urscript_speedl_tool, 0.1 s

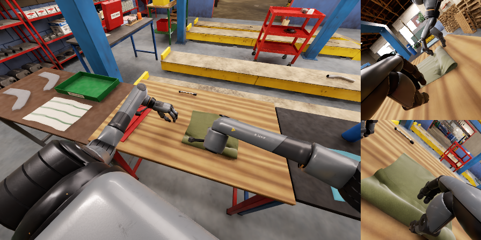R 146 595 358, 2 100 5, 33 -5 94, 52, tips 16 13 123, 27 81 124, 6 81 124, -16 81 121. L -51 587 502, 42 90 -9, -88 43 18, 16, tips 17 -31 123, 25 -63 125, 6 -63 125, -13 -40 67. Base. Camera 649, 0 76 65, 100 0 0

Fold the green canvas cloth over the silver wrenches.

speedl(in_tool([0.000, 0.001, -0.004, 0.00, 0.00, 0.00]), a=5) # right
rq_move(117) # right
set_thumb([0.000, 0.000, 0.000]) # right
set_index([0.000, 0.000, 0.000]) # right
set_middle([0.000, 0.000, 0.000]) # right
set_ring([0.000, 0.000, 0.000]) # right
speedl(in_tool([-0.001, -0.002, -0.004, 0.00, 0.00, 0.00]), a=5) # left
rq_move(211) # left
set_thumb([0.000, 0.000, 0.000]) # left
set_index([0.000, 0.000, 0.000]) # left
set_middle([0.000, 0.000, 0.000]) # left
set_ring([0.000, 0.000, 0.000]) # left
set_base([0.000, 0.000, 0.00])
